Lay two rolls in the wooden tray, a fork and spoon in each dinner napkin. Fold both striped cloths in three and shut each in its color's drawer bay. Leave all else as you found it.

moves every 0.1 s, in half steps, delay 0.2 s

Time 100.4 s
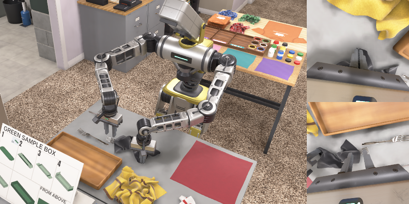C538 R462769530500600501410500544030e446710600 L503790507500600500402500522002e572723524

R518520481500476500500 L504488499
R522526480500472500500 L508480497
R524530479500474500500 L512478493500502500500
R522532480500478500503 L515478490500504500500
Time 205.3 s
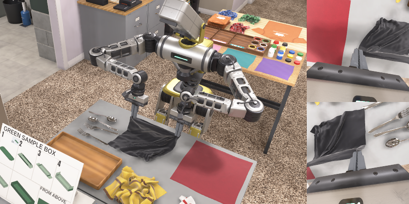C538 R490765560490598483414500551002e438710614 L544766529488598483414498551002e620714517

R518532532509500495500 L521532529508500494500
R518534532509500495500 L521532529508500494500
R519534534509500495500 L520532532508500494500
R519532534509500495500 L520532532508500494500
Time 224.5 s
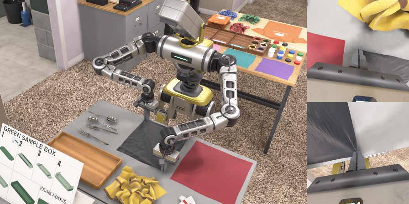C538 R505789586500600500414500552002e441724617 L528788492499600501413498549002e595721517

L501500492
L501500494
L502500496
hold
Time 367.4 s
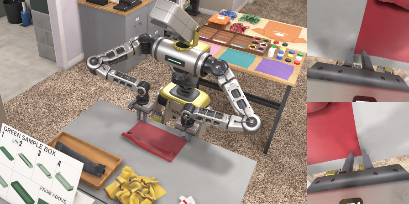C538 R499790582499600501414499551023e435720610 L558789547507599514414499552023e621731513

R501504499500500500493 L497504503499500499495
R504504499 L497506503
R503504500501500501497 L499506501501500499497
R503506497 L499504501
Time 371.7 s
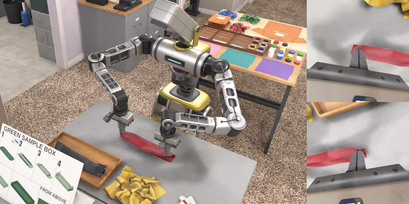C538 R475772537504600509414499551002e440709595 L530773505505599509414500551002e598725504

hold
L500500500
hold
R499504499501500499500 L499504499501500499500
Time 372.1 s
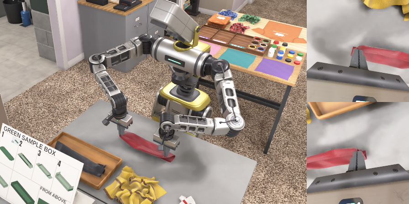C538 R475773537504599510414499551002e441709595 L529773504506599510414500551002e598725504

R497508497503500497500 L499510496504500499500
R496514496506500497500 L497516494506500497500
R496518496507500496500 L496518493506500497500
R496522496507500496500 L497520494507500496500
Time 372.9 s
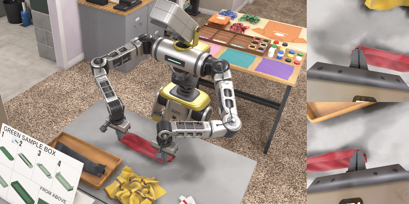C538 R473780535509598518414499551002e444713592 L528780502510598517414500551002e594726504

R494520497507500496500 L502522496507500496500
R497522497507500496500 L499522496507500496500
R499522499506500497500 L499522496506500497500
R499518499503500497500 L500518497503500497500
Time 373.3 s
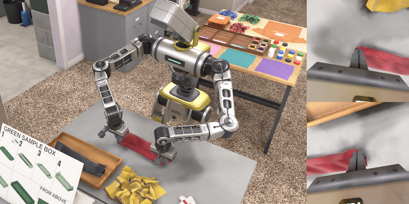C538 R473785534512596523414499551002e447716589 L528785501513596523414500551002e591728505

R499512499503500497500 L500512497503500497500
hold
hold
hold
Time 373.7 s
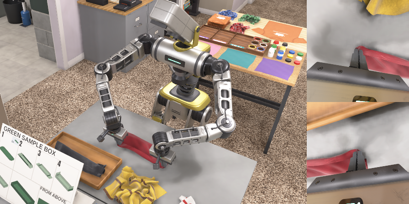C538 R472787534514596526414499551002e448717588 L528788500515596525414500551002e589729505

L500500500
hold
R499500499500500500515 L500500500500500500514
R497500500500500500505 L501500499500500500505
R499500501500500500494 L503500497
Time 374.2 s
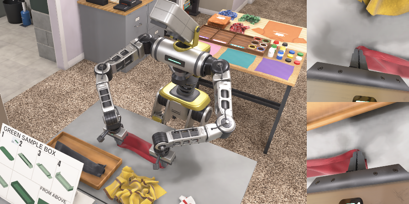C538 R472787534514596526414499551015e448717588 L528788500515596525414500551013e589729505

R497500503500500500508 L504500499500500500508
R494500503500500500510 L506500497500500500515
R494500503 L504500496
R494502503500500500503 L504500496500500500503
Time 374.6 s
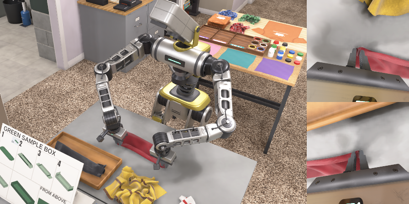C538 R471787535514596526414499551019e448717589 L529788500515596525414500551019e590729505

hold
R499500501 L503502500
R499500501 L501502499
L501500499
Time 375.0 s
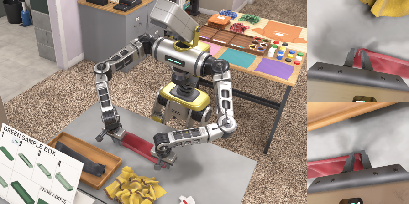C538 R471787535514596526414499551022e448717589 L530788499515596525414500551022e591729505

hold
hold
R497484497500500500503 L499484496500500500503
R495466494500502500513 L497466491500500500513
R494452497498508504500 L499452493500506503500
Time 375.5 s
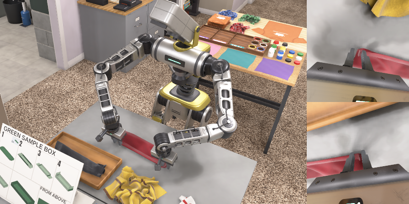C538 R470787535514596526414499551022e447717589 L530787499515596525414500551022e591728505

R496450501498514507505 L503450500498514507505
R501462507497522508500 L505462506495522510500
R507478510495528510504 L504478510495528510504
R507488510495532513500 L505488511495532510500
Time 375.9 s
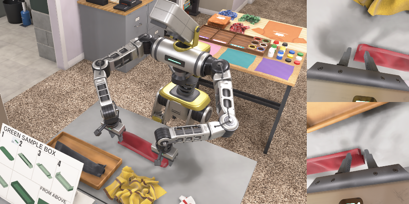C538 R469777535512596523418497558040e444712591 L530777498513596523418497557040e593725504

R508492509495532513500 L505492511495534513503
R507494510494532511500 L505496511495532513500
R508496512493532510505 L504496513495532510500
R507496510494534508500e488488514 L504496513494534508500
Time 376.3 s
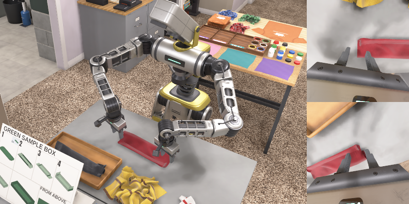C538 R471775537508598517435492576044e441710595 L531775501509598516435494576047e598724504

R510498510497534508503 L504498513494534508505
R508498509496534507500 L507498513496532507500
R507498510494532508500 L505498511496532507500e516492499
R507498510496532507500 L504500513496534507500e513492499
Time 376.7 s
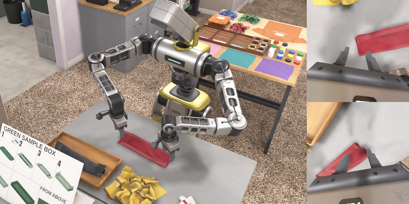C538 R473774539505599511457492590052e439708598 L532774504506599510457494590052e601723504

R507500510497534506504 L505500511497534506505e511494500
R508502512497536506500 L505500511498534504500
R508502512496534504500 L504502513498534504500
R507502510496534504500 L504504513497534503500
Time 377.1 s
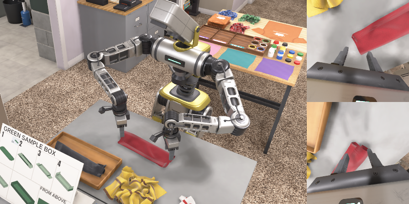C538 R474774541502600507482494598056e437708600 L533774506503600506482495598057e604722504

R507502510497534503504 L505504511496534504503
R508504509497534503500 L505502511497534503500
R510504510497534503500 L504502513497534503500
R508506512497534503500 L503504511497534503500
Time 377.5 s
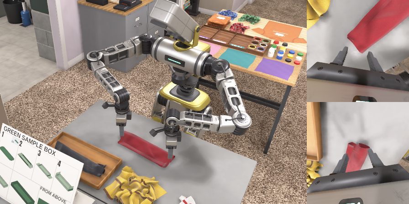C538 R476774544501600503508496600060e436709602 L534775509502600503508497600060e605722504

R507506510497534503500 L504506513499534501500
R507508510499534501500 L504508513499534501500
R505508509499534501505 L504508510499532501505
R507508507499528501500 L504508507499526501500
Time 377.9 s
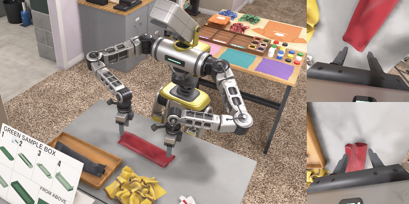C538 R478775546499600501534499594060e436710603 L535776512501600501534499594060e607722504

R505506506500520500500 L503506506500520500497
R503504503500510500497 L501504504
L500500503500504500500
R500500500
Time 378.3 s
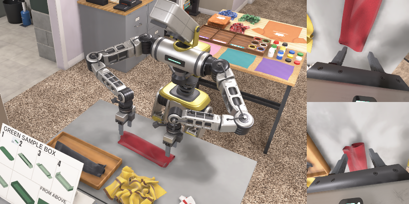C538 R479777547499600501551500586065e436711603 L536777513500600500551500586062e607722504

hold
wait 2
R501502501500500500503 L500506500500498500503
R503506503500500500493 L499512501500498500493
R505514506 L500518503
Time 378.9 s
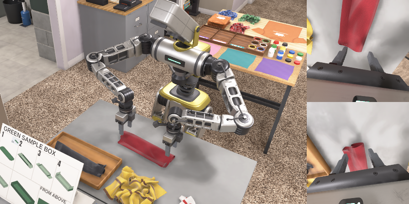C538 R479777547499600501552500586062e436711603 L536777513500600500551500586062e607722505

R505518506 L500522503
R504518504 L499524501
R503520503 L499524501
R501524501 L500524500
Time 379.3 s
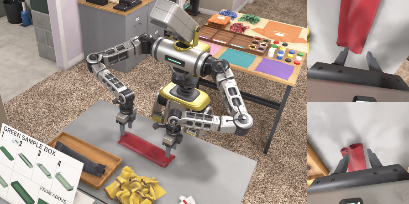C538 R480780549499600501552500586055e436713604 L536781514500600500551500586055e607724505

R500524500 L500522500
R499524499 L500520500
R500522500 L500518500
R500518500 L500514500
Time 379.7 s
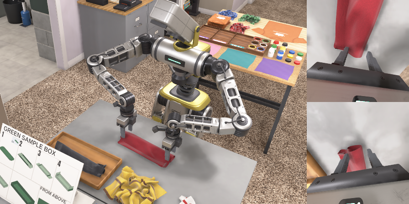C538 R480785549499600501551500586055e437716603 L536786514500600500551500586055e607726506

R500514500 L500510500
hold
hold
hold
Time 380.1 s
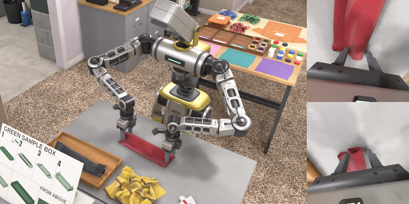C538 R480789549499600501551500586055e437717603 L536789514500600500551500586055e607727506

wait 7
R500502500 L500502500
R500506500 L500504500
R500506500 L500506500
R500506500 L500506500
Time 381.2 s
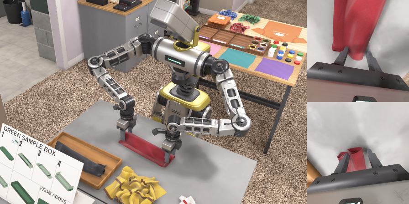C538 R480789549499600501552500586055e437717603 L536789514500600500551500586055e607727506

R500506500 L501508501
R500508500500500500490 L501506501501500499491
hold
R500506503
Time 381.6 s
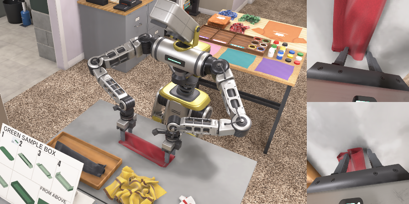C538 R480790549499600500552501586054e437718603 L536790514500600499551501586055e607727506

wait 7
L501504501
hold
L501506501501502499497
L501506501500502500496
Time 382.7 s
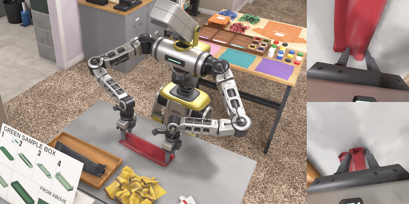C538 R480790548498600500551501586045e437718604 L536790514500600500551500586046e607727506

L501506501
L501506501501500499503
R500506503501500499491 L501506501503500497492
L501506501501500499490
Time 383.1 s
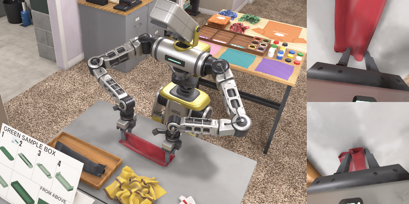C538 R480790549498600500551501586045e437718604 L535790514499600499551501586044e607727506

hold
hold
R500506503503500500490 L501506501501500499490
L501506501501500499490
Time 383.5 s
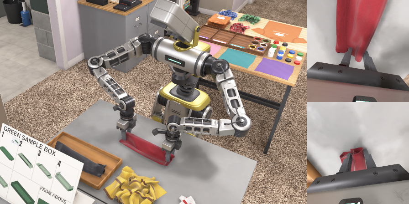C538 R480790549499600500551501586036e437718604 L535790514499600499551501586034e607727506

hold
L503506503501500499503
R501506501501500499490 L503506503501500499490
R501506501501500499490 L503506500501500499490
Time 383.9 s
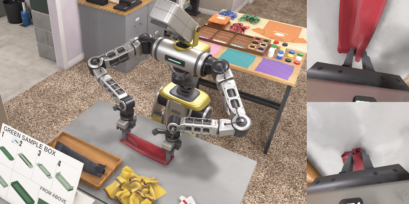C538 R480790549498600500551501586026e437718603 L535790514499600499551501586027e607727506

hold
hold
R500506503501500499492 L503506500501500499491
hold
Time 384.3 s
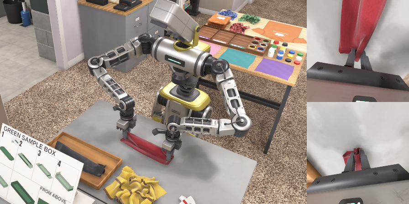C538 R480790548499600500551501586017e437718603 L535790514499600500551501586017e607727506

hold
hold
hold
hold
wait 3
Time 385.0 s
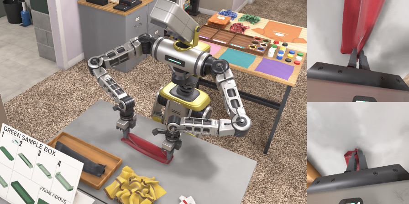C538 R480790548499600500551501586008e437718604 L535790514499600500551500586008e607727506

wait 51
R500500503 L503500500
R501494501 L501492499
R499482499 L500482497
R497474497500500500495 L499474496
R497470497 L499472496
R497470497 L499472496
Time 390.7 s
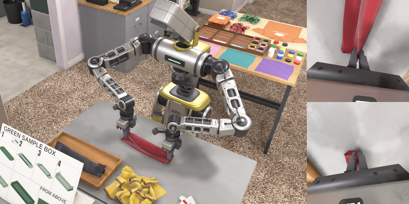C538 R480787548499600501551500586008e437716604 L536787514500600500551500586008e607726506

R496472496 L499470496
R496472496 L497470494
R496472496 L497472494
R496472496 L497472494
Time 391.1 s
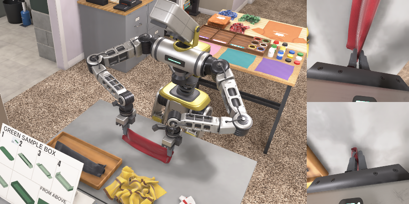C538 R479781548499600500551500586006e436713604 L535780513500600500551500586008e607724505

R496472496 L497472494
R497472494 L497472494
R497478494 L497478494
R497484497 L499486496
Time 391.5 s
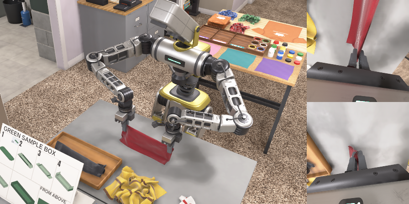C538 R478774547499600500551500586006e436710603 L534774511500600500551500586008e606721504

hold
R499498499 L500498500
hold
hold
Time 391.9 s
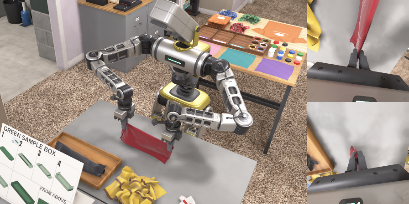C538 R478771546499600501551500586006e436709603 L534771511500600500551500586008e606721504

hold
hold
hold
hold
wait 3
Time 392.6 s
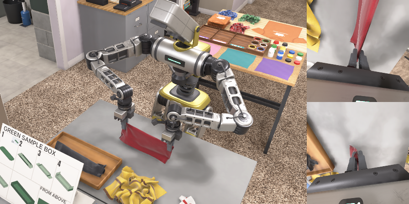C538 R478772546499600501551500586006e436709603 L534771511500600500551500586008e606721504

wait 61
R500500500501500501500
R499500501503500503500 L501500499497500497500
R499498501503500506500 L501500499497500494500
R497498503504500507500 L501498499496500493500
R497500503505500509500 L503500497495500491500
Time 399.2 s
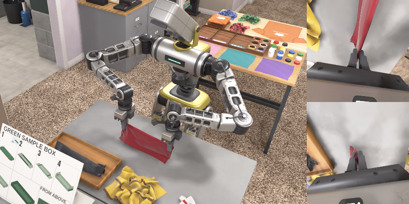C538 R478771546497600502551500586006e436709602 L534771510502600499551500586008e605721503

R496500501505500509500 L504500499495500491500
R496500501504500507500 L504500499495500491500
R499498501504500507500 L503500497495500491500
R499500501504500507500 L501500499495500491500
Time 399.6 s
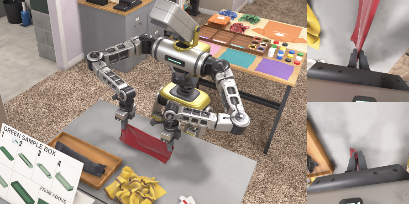C538 R477771546491599506551500586006e438708599 L535771510508600495551500586008e602720503

R497500500504500507500 L501500499496500493500
hold
R499500501
hold
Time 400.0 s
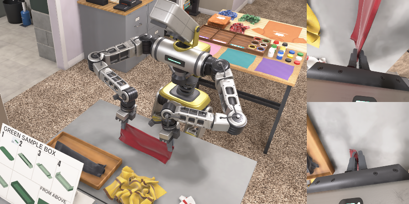C538 R477771546486599508552500586006e439707597 L535771510513599492551500586008e599720503

hold
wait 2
R499500501 L500498500
R489496503 L491496503
R476492504497498500500 L477494505497500503500
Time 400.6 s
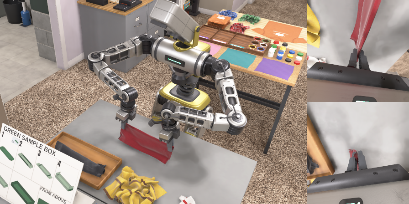C538 R477771547486599508552500586006e439707597 L535771510513599492551500586008e599720503

R462490503493498498500 L463490507497500506500
R450488503493500498500 L452486510498500507500
R446486504493500498500 L446486510498500507500
R445486503492498500500 L446490507497500508500
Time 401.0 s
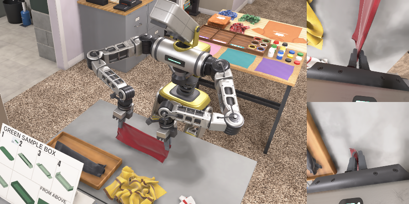C538 R470770547487599505551502586006e435706604 L529770511510599491551502586008e593721502

R445488503492498500500 L445490506498500510500
R445490503493498498500 L446492504498500510500
R445494500493500498500 L445494503497500508500
R445496500493500498500 L446496501497500508500
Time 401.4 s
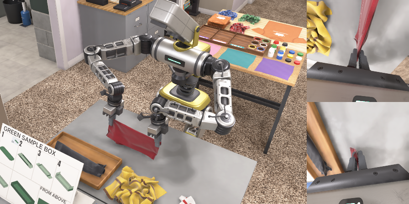C538 R458767548488599499550507586006e431704613 L517767513504599490551507586008e583721503

R445498500494498500500 L445498500498500507500
R445500500493498501500 L443500501498500507500
R443500498492500500500 L443502501497500508500
R443500498493500498500 L445502500498500510500
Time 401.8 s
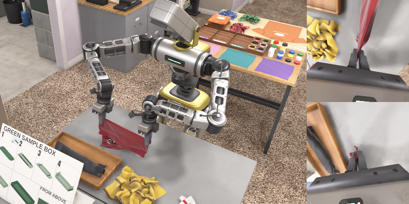C538 R446766548488599494549511586006e429704620 L504766513499599488550511586008e574721505

R445502497494500500500 L446502498500500508500
R445502497494498500500 L446502498498500507500e463492510
R444502496494498500500 L445502497498500507500
R444504496494500500500 L444502496498498507500
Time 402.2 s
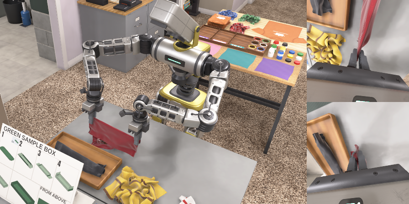C538 R434767547489599489549515586006e428704624 L492767513492599488549515586008e565721507

R445504491494500500500 L445504491497498508500
R447504487494500500500 L448504489497500508500
R448506480496498501500 L448506483500500508500
R451510477496498501500 L450510479500498508495
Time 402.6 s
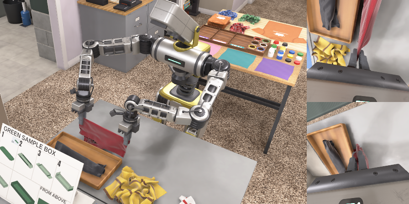C538 R422767546490598485549518586006e428705625 L480768512487598486548519586008e557720511

R455518473496500501500 L455520473500498508500
R463526472497500503500 L461526473
R474526475 L472526477500500506500
R484520483499500501500 L484522483
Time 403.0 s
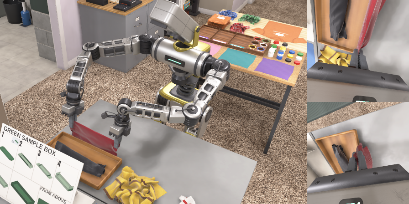C538 R411771540489598482548521585006e429708620 L469771508482597486546521586004e550720515

R492508491 L493512490
R499502499499500501500
R500500500
hold
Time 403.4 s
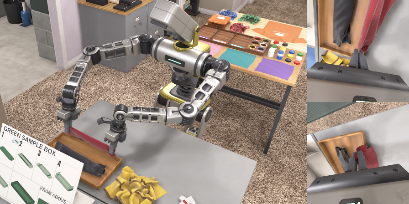C538 R408774537489598481548522585006e430709617 L466774504480597486546522586004e549721517

hold
hold
hold
R501498504 L501500501
R504494507 L503498506
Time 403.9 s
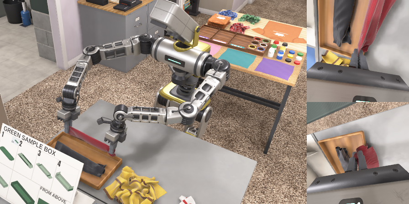C538 R408774537488597481547522585006e430709617 L466774505480597486546522586004e549721516

R507492510501500501500 L505494509
R507490513 L507494510501500499500
R508488514503500500500 L508494512
R508488514503500500500 L508492512
